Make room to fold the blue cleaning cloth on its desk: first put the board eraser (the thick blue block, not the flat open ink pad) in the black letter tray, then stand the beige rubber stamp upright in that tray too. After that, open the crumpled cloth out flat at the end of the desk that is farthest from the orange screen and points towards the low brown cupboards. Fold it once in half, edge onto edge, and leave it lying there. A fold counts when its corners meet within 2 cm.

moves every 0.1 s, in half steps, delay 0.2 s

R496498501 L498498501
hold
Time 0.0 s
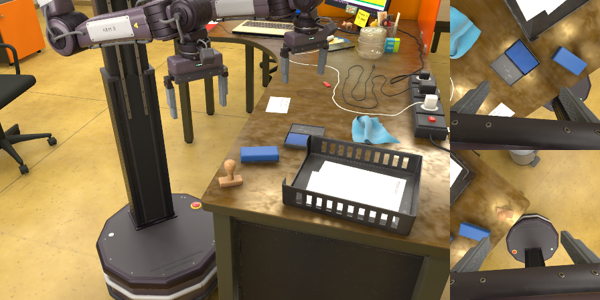C532 R484602457500600500410500456110e405566498 L553609515500600500410500456110e480570566

Le509500507
hold
R487502494497496497500 L491504499499494498497e509500516
R459512478490486491500 L477518490499480496500e501498523
R432520465484478487500 L465530482496468495493e494496528
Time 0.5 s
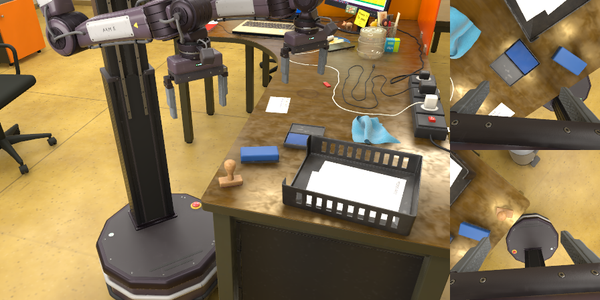C532 R484602457500600500411500455110e404566498 L553609515500600500411500455110e481570568

R422522460481474486500 L459532480495464493500e491496527
R423522460480474487500 L459532480497464493490e492496523
R426524461480474489500 L464534480495464493500e493496520
R428524460480474489500 L466536479495466493497e498496516
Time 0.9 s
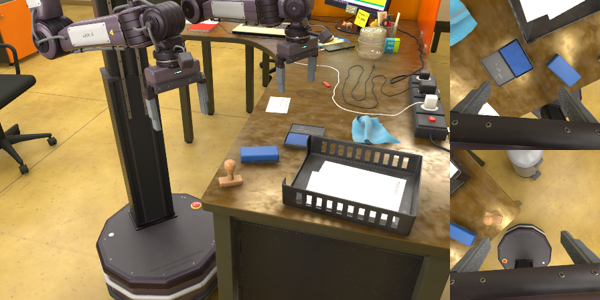C532 R470606449510599489419502441110e388570505 L546615511504600498424502435100e479569575

R430522459481474486500 L464536480495466493500
R431520461481474486500 L464534480495464493497
R427520463480474487500 L463534483496464495500
R438516469483480490500 L470528484496470495500
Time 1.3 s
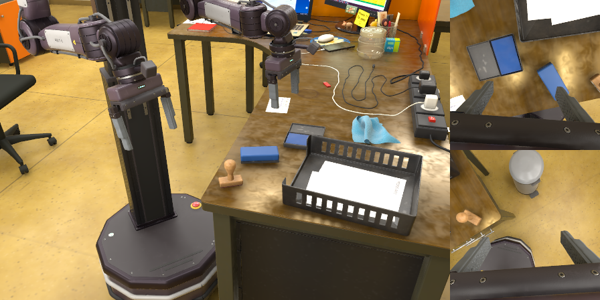C532 R455611439524595478433500426110e380570519 L539623507510599497444503417094e479568579

R465510484491490495500e506496519 L484514491
Re487502490 L495502498500496500500
R489502494497498499500e487502490 L495504498500494500496
R462510481491488493500e510498509 L481516490497482497500
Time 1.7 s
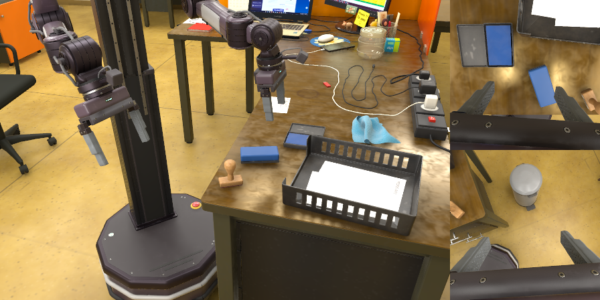C532 R444614434533591473443496418110e381569526 L534628504513599497459503409094e480568579

R436518470485478489500 L468528485495470493497
R428520466481474486500 L462534481497466493500
R428520464481474486500 L462534481498466494497
R429520464481474486500 L464534480496464495500
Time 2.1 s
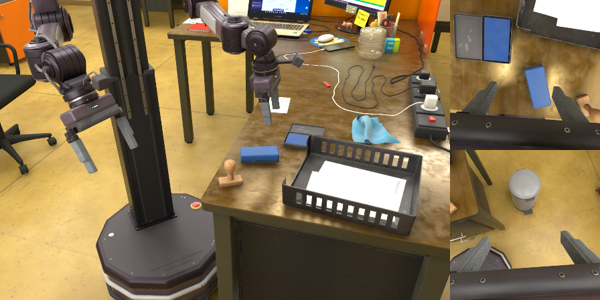C532 R435617429541586470452492413110e385568527 L529633501517599498475502403087e481568578

R428520464481474486500 L467530483496468495500
R426520465481474486500 L480516493499482496500
R436514470482478488500 L493502499
R464506484491488493500
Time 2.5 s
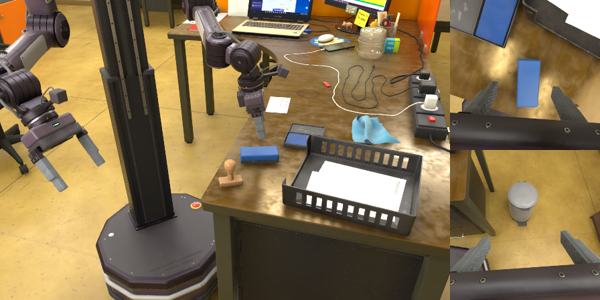C532 R419622421556576468469483406110e377570518 L522640497521598500499500400084e479569573

hold
hold
hold
hold
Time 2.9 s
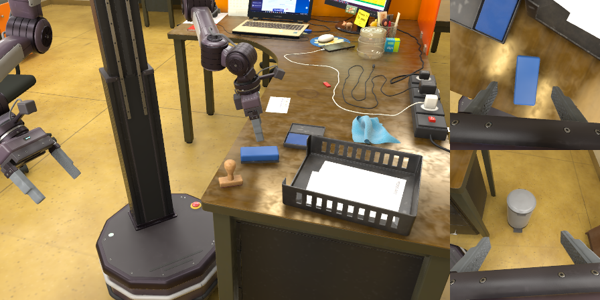C532 R413623417562572468475479405110e373569514 L522640497521598500500501400084e480569573

hold
L499498503
R500500504 L500498504
hold
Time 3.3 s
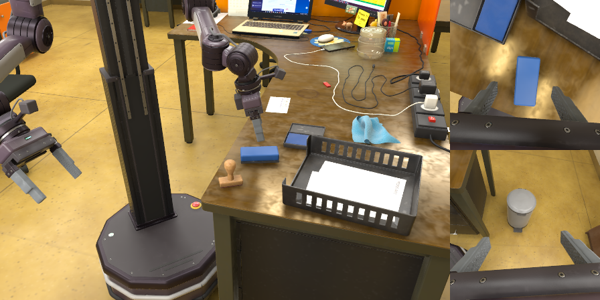C532 R413623417562572468475479405110e373569514 L522640497521598500500501400084e480569573

hold
hold
L496530500
L492560497
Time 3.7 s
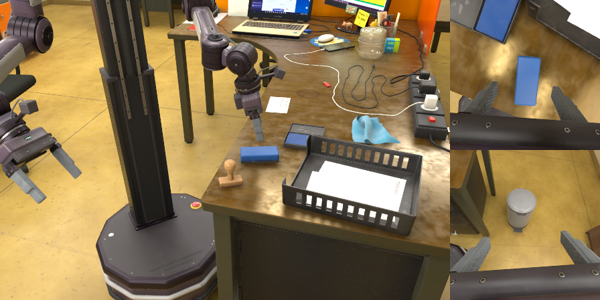C532 R413624418562572468475479405110e373569514 L522640497521598500500500400084e480569573

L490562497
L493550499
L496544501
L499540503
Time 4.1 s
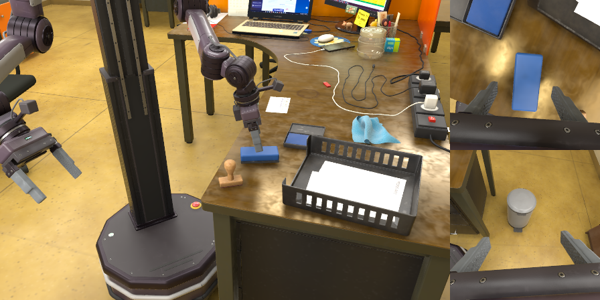C532 R413624417562572468475479405110e373569514 L520651496521598501500501400084e473569568

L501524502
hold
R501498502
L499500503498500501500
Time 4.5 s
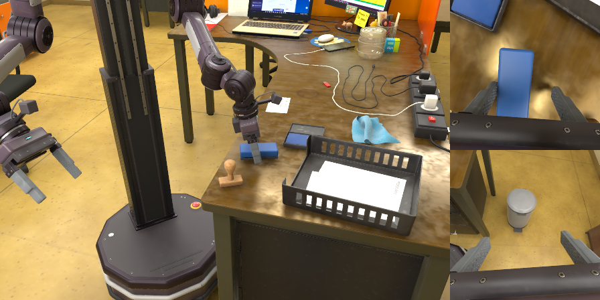C532 R413624418562572468475479405110e373569514 L520658496521598501500501400084e471569566

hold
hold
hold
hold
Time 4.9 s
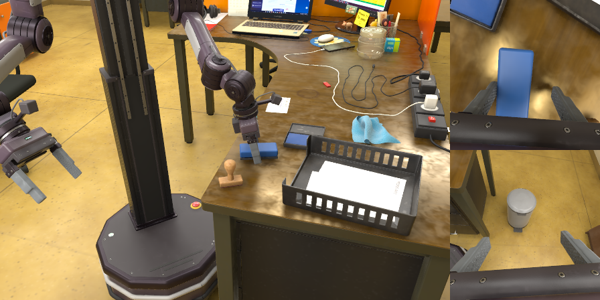C532 R413623418562572468475479405110e373569514 L520658496521598500500500400084e471569566

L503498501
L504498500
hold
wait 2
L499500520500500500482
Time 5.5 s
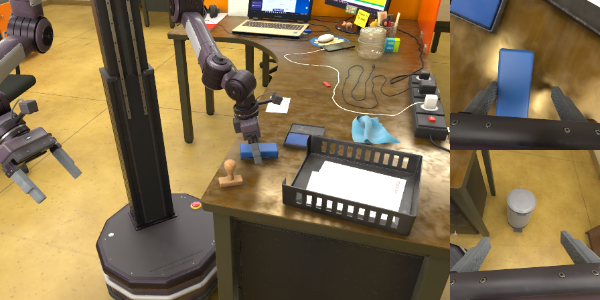C532 R413623417562572468475479405110e373569514 L521658496521598500500500400084e471569566

L501500534500502500460
L502500525500502500460
L502498510500500500460
hold
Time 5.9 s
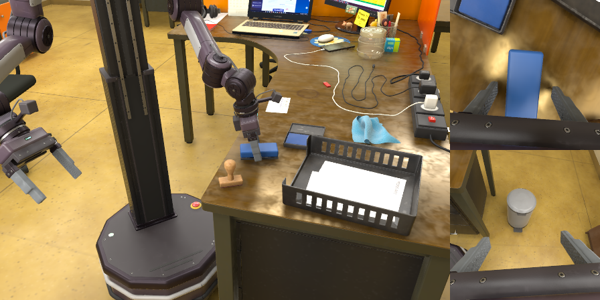C532 R413623418562572468475479405110e373569514 L521658501521598500499500400084e470568570

L501500502500500500460
L501500502500500500460
L499500503500500500460
L499500503500500500490
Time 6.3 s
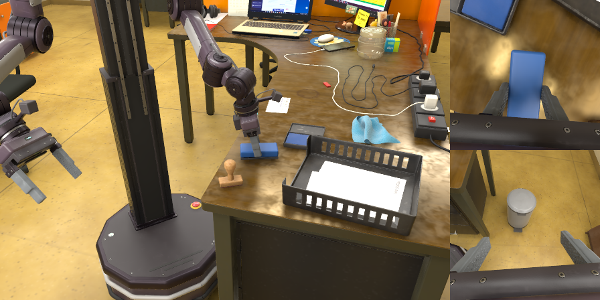C532 R413624417562572468475479405110e373569514 L521658501521598500499500400049e470568570

L499500503500500500490
L501500502500500500490
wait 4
L503456501
L506412500
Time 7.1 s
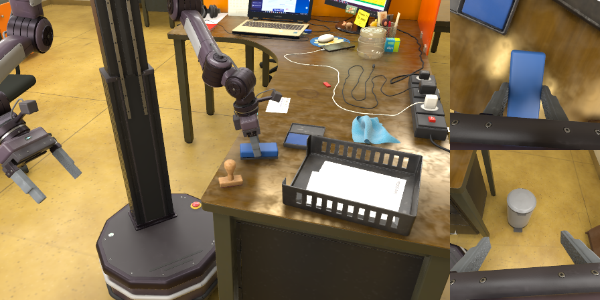C532 R413623418562572468475479405110e373569514 L521658501521598500499500400049e470568570

L520402490500502500500
L540416477500506500500
L567444462500512500500
L585472455500518500500
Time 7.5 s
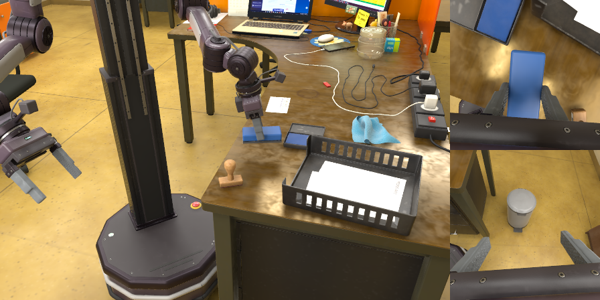C532 R413623418562572468475479405110e373569514 L525639498521598499497500400049e479569574

L592490450500518500500
L592496450498518501500
L590498451497518499500
L591498453499516498500
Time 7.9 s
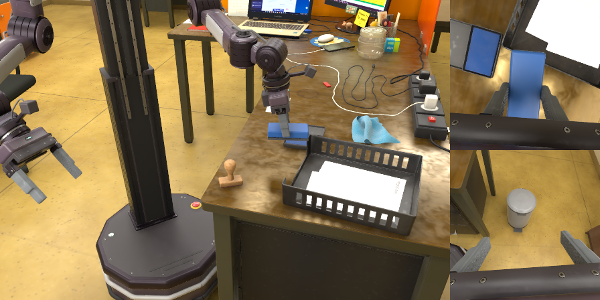C532 R413624417562572468475479405110e373569514 L545636487520598497484500401049e486570561

L591500453499516498500
L591504453500518500500
L584522456500516500500
L571544463497512499500
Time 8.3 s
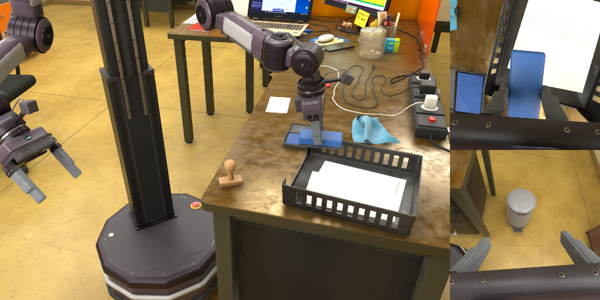C532 R413623418562572468475479405110e373569515 L565637476520598495471501404049e496568545

L540572477497508499500
L515584494
L501568504
L497538503
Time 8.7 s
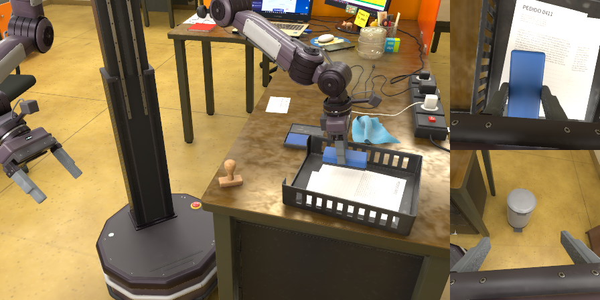C532 R413623417562572468475479405110e373569515 L575651470519598493465500406049e506562533

L497516503
hold
hold
hold
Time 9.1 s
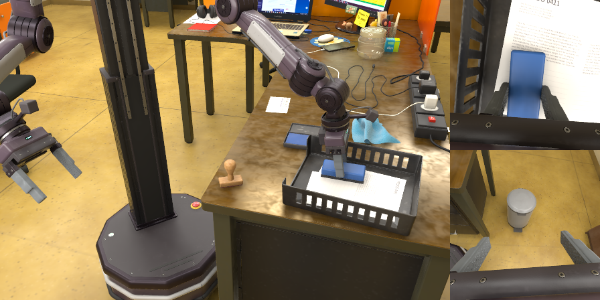C532 R413623418562572468475479405110e373569515 L575657471520598493465500406049e508560531

hold
hold
L497498503
hold
hold
hold
L499500503500500500521
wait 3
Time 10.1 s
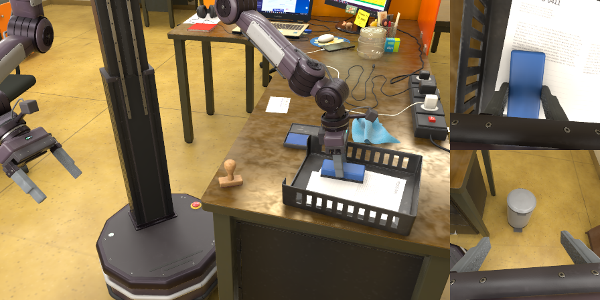C532 R413623418562572468475479405110e373569515 L575657471520598493465500406049e508560531

hold
hold
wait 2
L491456506
L480416508
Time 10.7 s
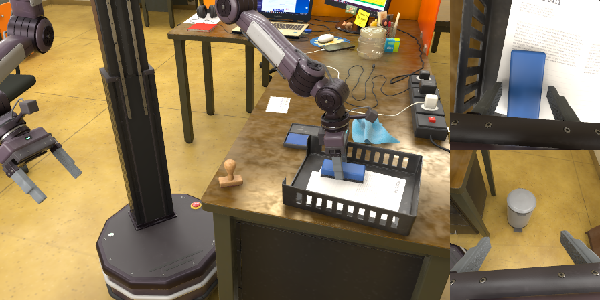C532 R413623418562572468475479405110e373569515 L575657471520598493465500406070e508560531

L458410508
L440424507
L416448501
L400470499
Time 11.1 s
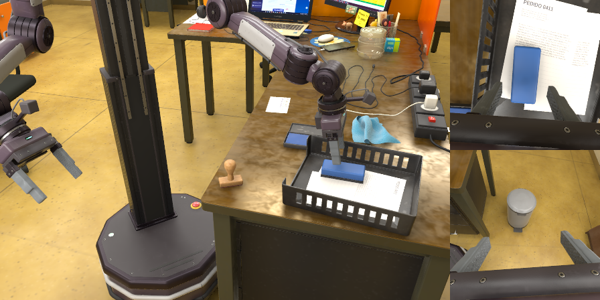C532 R413623418562572468475479405110e373569515 L569642472520598493465500406070e497567541

L393484498
L395490495500502500500
L412494495500516500500
L429496496501530502500
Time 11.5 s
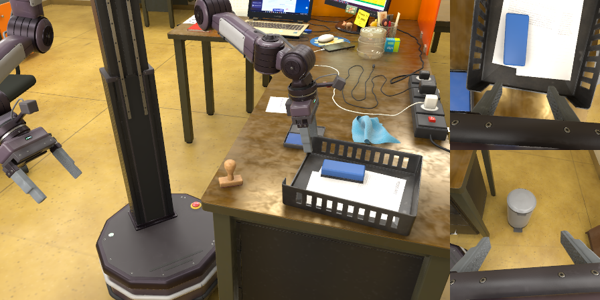C532 R413623417562572468475479405110e373569515 L547635471520598493465500406070e489569551

L440498496501536502500
L440500496499536503500
L438502495498536501500
L435500494498538501500
